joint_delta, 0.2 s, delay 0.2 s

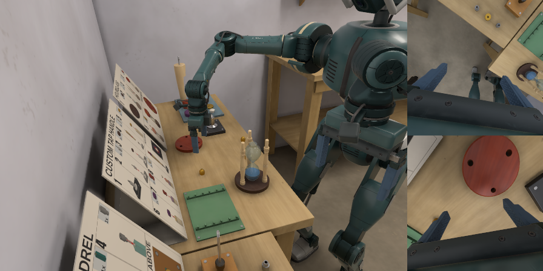R joints 97 54 -112 90 -86 73 -96, 498 -322 876, 1 0 -100, -75 -66 -1, 110. L joints 106 41 -89 82 -80 103 -138, 519 237 1080, 1 0 -100, 0 -100 0, 110. Torso joints 376. Base. Camera 946 418 1423, -46 -72 -52, -82 57 -7

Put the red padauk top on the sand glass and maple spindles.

R499546503488499505443500 B500500500
